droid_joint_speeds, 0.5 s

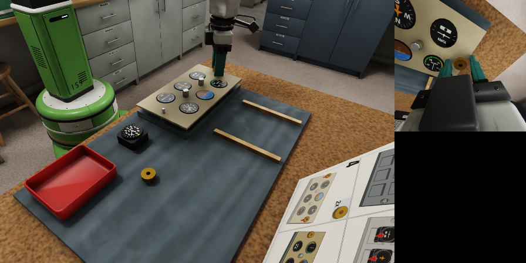R joints 55 85 -117 124 70 -71 -140, 749 -17 64, 0 0 -100, -56 83 0, 44. Torso joints 475. Camera 1037 -670 421, -35 66 -66, 87 50 4

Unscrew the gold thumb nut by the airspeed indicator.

[0.10, -0.28, 0.19, -0.02, -0.08, -0.32, 1.91, 0.53, 0.000]
